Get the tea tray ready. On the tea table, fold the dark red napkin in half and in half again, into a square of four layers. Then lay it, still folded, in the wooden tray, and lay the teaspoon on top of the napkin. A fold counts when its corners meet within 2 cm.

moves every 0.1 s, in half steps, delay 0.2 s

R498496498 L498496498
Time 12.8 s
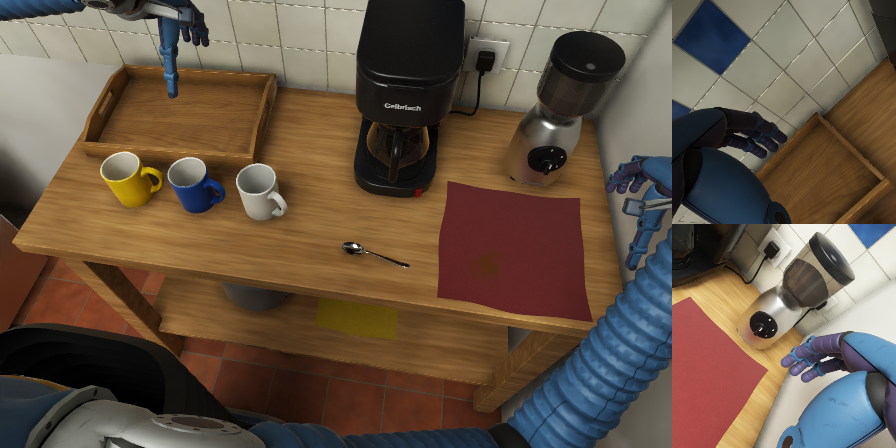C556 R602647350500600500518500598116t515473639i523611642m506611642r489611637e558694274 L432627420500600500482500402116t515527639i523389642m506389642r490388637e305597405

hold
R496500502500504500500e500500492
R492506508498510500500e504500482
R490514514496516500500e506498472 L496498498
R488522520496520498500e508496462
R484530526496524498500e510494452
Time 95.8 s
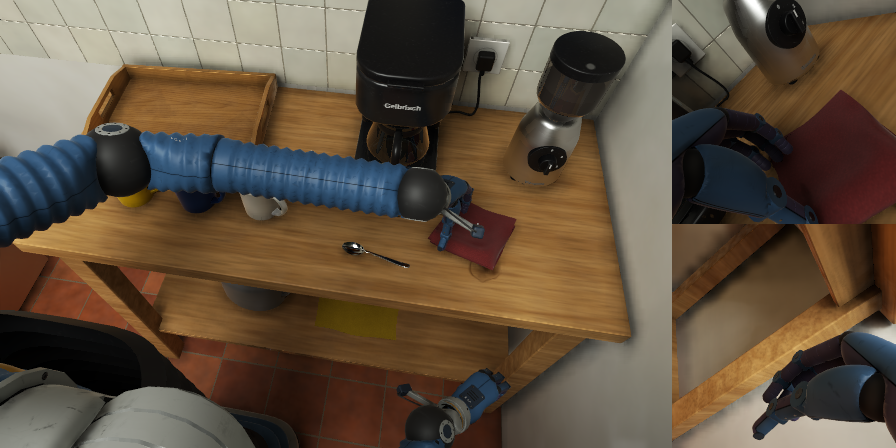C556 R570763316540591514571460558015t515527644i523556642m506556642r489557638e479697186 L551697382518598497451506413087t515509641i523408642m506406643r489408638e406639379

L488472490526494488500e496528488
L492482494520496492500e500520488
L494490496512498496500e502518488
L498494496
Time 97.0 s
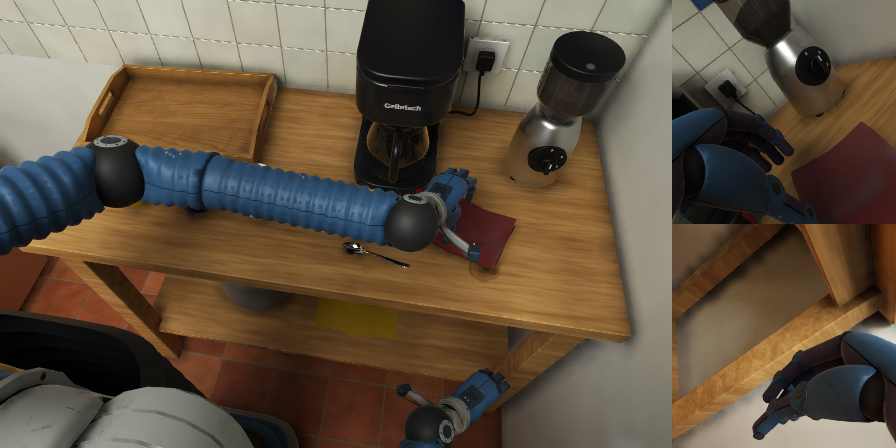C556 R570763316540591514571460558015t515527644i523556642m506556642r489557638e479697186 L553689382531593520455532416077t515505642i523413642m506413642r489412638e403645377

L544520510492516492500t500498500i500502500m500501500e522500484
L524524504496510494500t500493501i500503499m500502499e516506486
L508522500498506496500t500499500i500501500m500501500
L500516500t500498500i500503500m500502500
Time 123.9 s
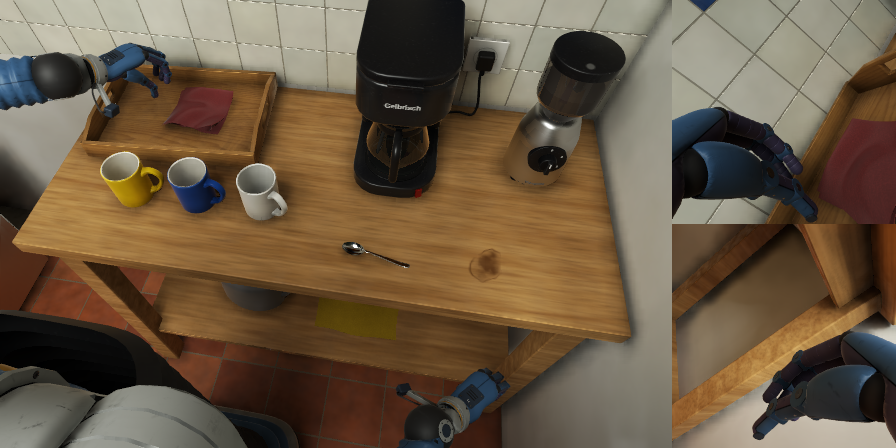C556 R570762316540591514571460558015t515527644i523556642m506556642r489557638e480697187 L395680470520590539443543430025t514479644i523438642m506438642r489437637e260623377

L590530519488494500500e586522545
L568538513492496498500e570530529
L542542506496498498500e548532514
L524538502e532528506
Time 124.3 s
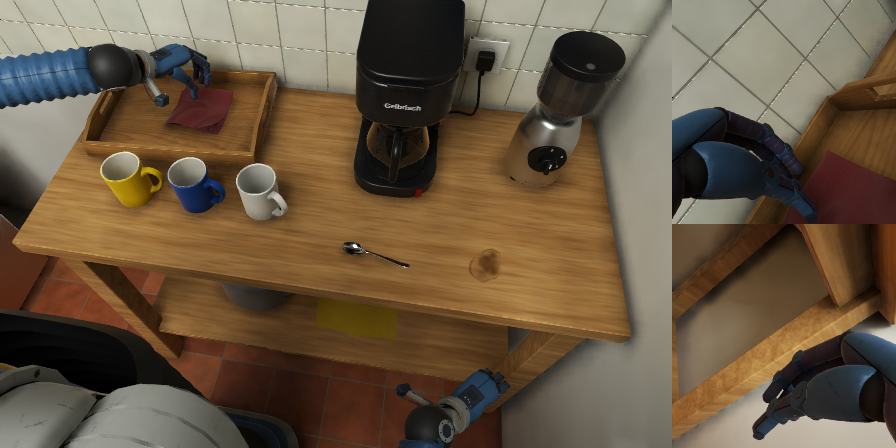C556 R570763316540591514571460558015t515527644i523556642m506556642r489557638e479697186 L415687474519594529446535423025t514479644i523438642m506438642r489437637e279626389

L510528500
L504520500
L502508500500498500500
hold
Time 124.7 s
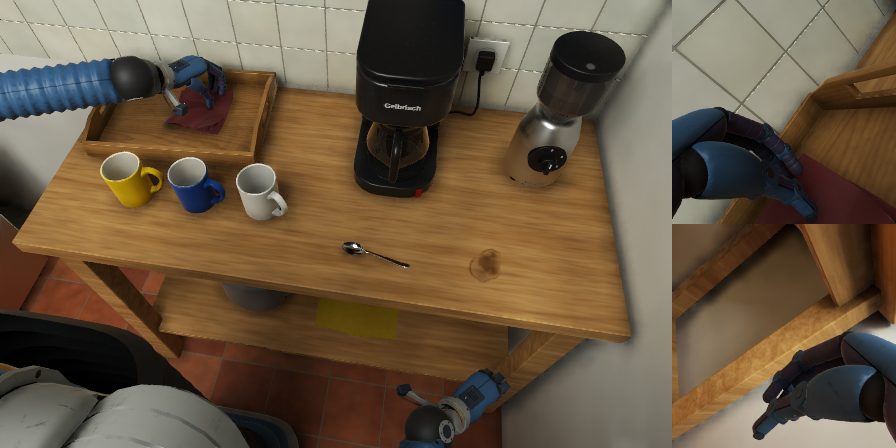C556 R570763316540591514571460558015t515527644i523556642m506556642r489557638e479697186 L420695475519594528446534423025t514479644i523438642m506438642r489437637e287631390

hold
Lt501500500
hold
L498498498
L498500498
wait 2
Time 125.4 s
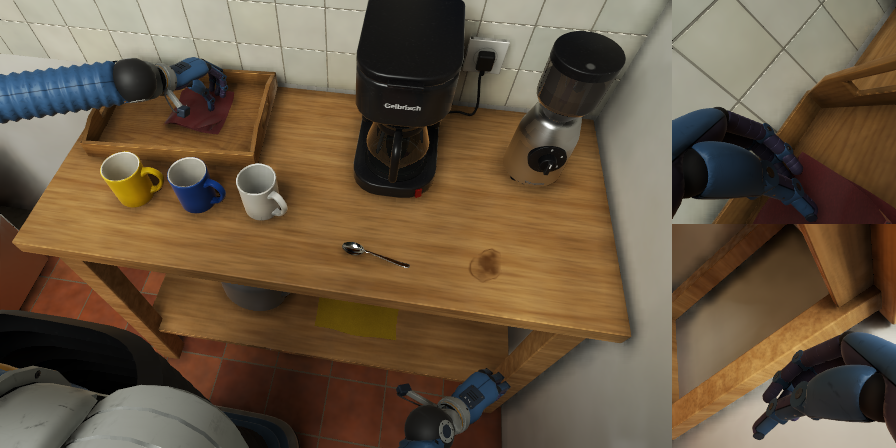C556 R570763316540591514571460558015t515527644i523556642m506556642r489557638e479697186 L420696475519594528447534422025t515478644i523438642m506438642r489437637e287632390

hold
L502498500
L508500502
L516500504
L526500508
L532500510t501501500
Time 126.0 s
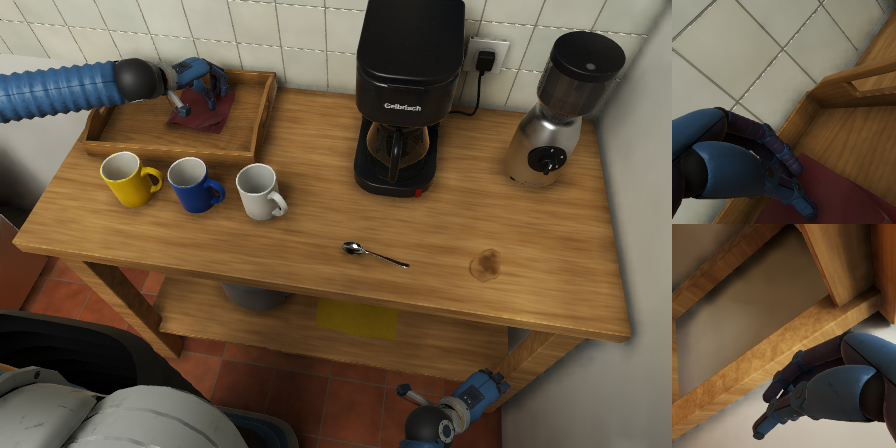C556 R570763316540591514571460558015t515527644i523556642m506556642r489557638e479697186 L421696475519594528447534422025t515478644i523438642m506438642r489437637e288633391

L534500512
L532500512
L534500510
L532500510t501501500
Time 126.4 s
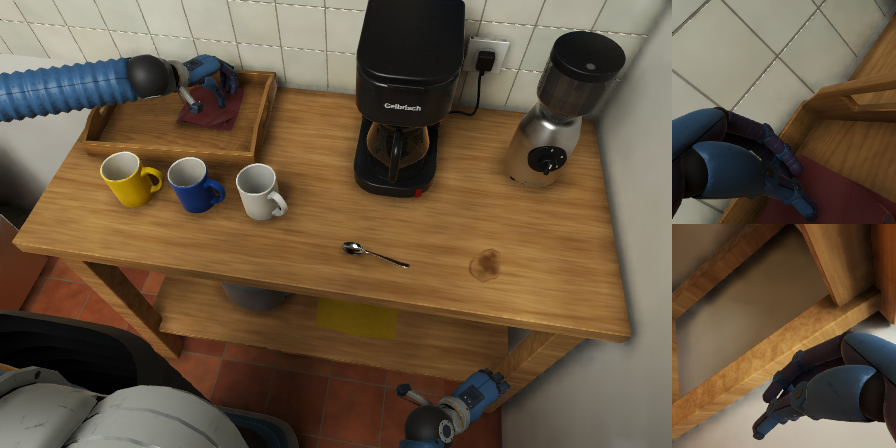C556 R570763316540591514571460558015t515527644i523556642m506556642r489557638e480697186 L427696478519594528447534422025t515478644i523438642m506438642r489437637e294633393

L530500510
L524500508
L516500504
L508500502
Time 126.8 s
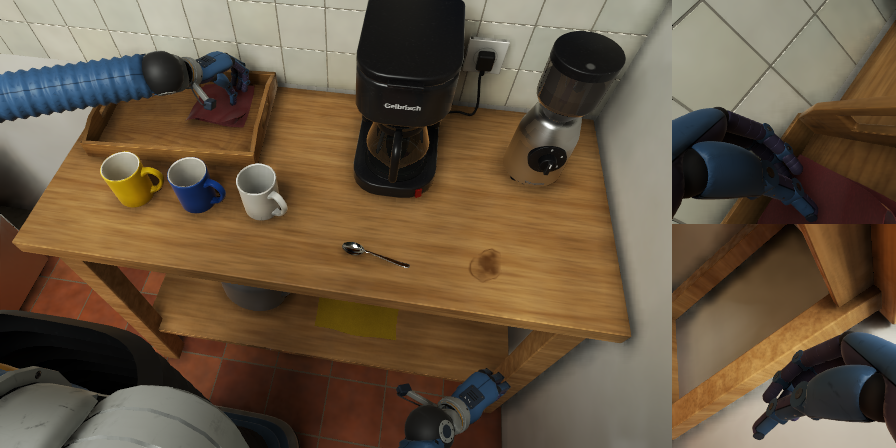C556 R570763316540591514571460558015t515527644i523556642m506556642r489557638e479697186 L434696480519594528447534422025t515479644i523438642m506438642r489437637e300634395

hold
hold
hold
L498488498t500503500i500499500m500498500r500499500
L494478494504502498500t500507500i500495500m500495500r500495500
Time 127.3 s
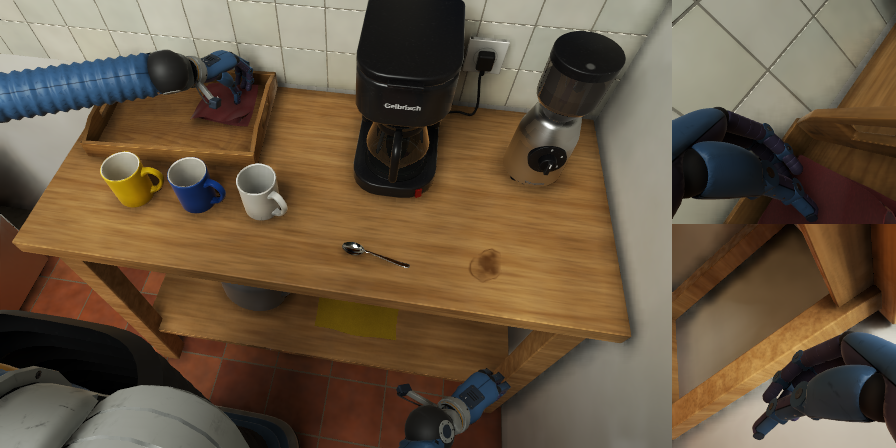C556 R570763316540591514571460558015t515527644i523556642m506556642r489557638e479697186 L436696481519594528447534422025t515479644i523438642m506438642r489437637e303635395

L482462482506506494500t500510500i500492501m500492500r500492500
L464456468506510492500t500510499i500490500m500490500r500490500
L443462449506512488500i500493500
L429480437508514486500e400506451
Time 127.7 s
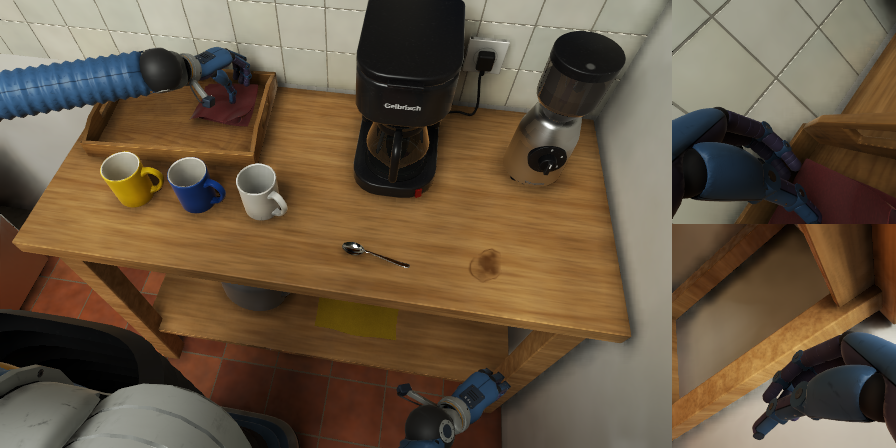C556 R570763316540591514571460558015t515527644i523556642m506556642r489557638e479697186 L434691479522593530446537425040t515487644i523432642m506432642r489431637e299634395

L427500433508514486500e405514445
L437512441506514488500t500501500
L456526460504510490500
L478532480504508494500
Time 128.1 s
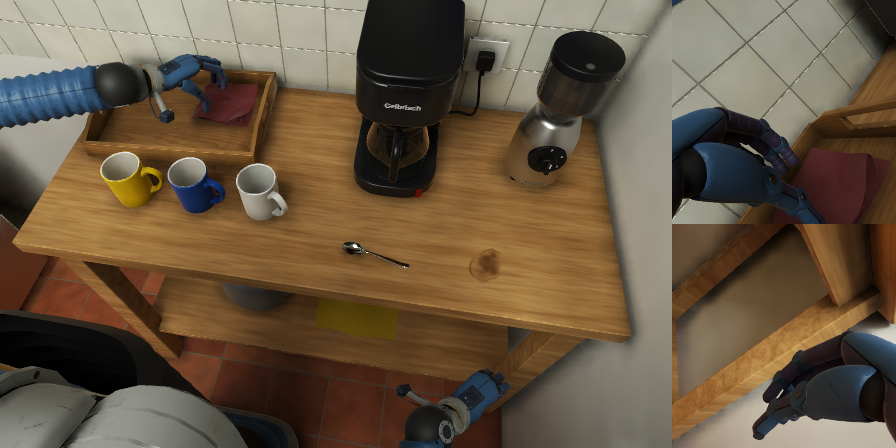C556 R570762316540591514571460558015t515527644i523556642m506556642r489557638e479697186 L420688467533589533443546432049t515490644i523426642m506426642r489426637e280635386

L492528490504506496500
L498516496
R500498498 L498506496
hold
